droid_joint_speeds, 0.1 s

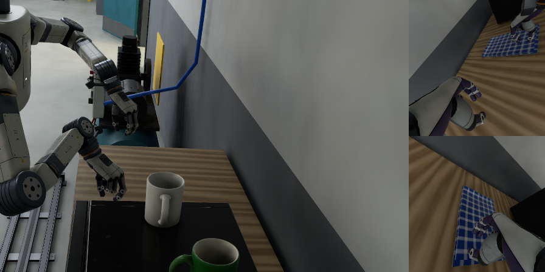R joints 17 36 -59 128 -4 -102 86, 390 -152 70, 0 0 -100, 90 -43 0, 30, tips 15 24 124, 23 69 126, 6 69 125, -10 40 66, -22 39 59. L joints 66 65 -90 128 47 -47 35, 436 171 156, 0 1 -100, -77 64 0, 32, tips 15 -23 124, 24 -70 125, 6 -70 125, -10 -40 66, -22 -39 59. Torso joints 834. Base. Camera 337 -1546 860, 21 90 -38, 98 -18 12

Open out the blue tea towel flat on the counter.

[0.01, -0.02, 0.00, -0.01, 0.00, -0.01, -0.01, 0.68, 0.000, 0.000, 0.000, 0.000, 0.000, 0.000, 0.000, 0.000, 0.000, 0.000, 0.000, 0.000, 0.000, 0.000, 0.000, -0.01, 0.01, -0.01, -0.02, 0.01, 0.03, -0.02, 0.67, 0.000, 0.000, 0.000, 0.000, 0.000, 0.000, 0.000, 0.000, 0.000, 0.000, 0.000, 0.000, 0.000, 0.000, 0.000, 0.000, 0.000, 0.000, 0.00]
